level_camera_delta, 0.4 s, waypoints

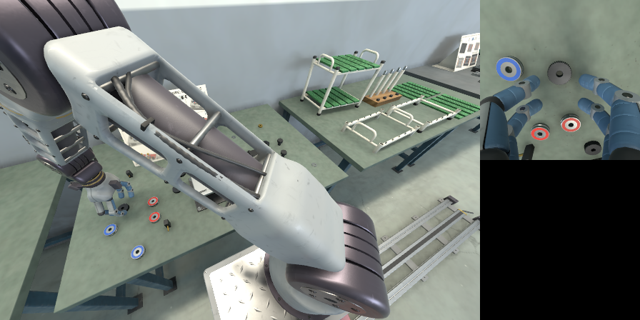R -435 545 277, -1 100 0, -8 0 100, 50, tips 18 -33 147, 18 33 147, -18 33 147, -18 -34 146. Base. Head -24 48. Camera 593, 0 74 67, 100 0 0

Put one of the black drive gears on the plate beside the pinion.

R500534501500500500501t500500500i500501500m500500500r500500500 B500500500 E499500
